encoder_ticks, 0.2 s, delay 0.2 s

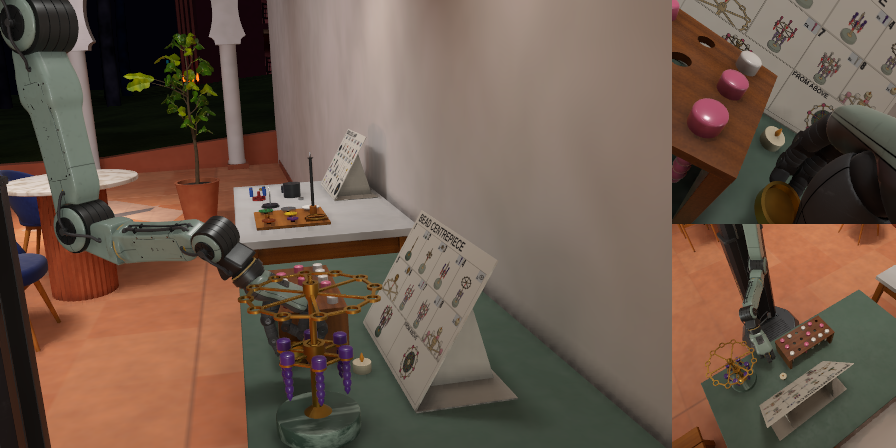R joints 39 2 95 20 -63 -33, 515 -252 73, 3 -1 -100, 99 -17 3, 38, tips 20 27 149, 31 84 150, 8 84 150, -13 52 67. Torso joints 730. Camera 400 -1418 594, 17 96 -23, 98 -19 -5
2494,2066,3125,2276,1334,1669,38,20,27,149,31,84,150,8,84,150,-13,52,67,730

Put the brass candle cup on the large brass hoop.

2493,2061,3176,2268,1290,1687,24,21,40,147,31,78,149,8,78,148,-13,52,67,730
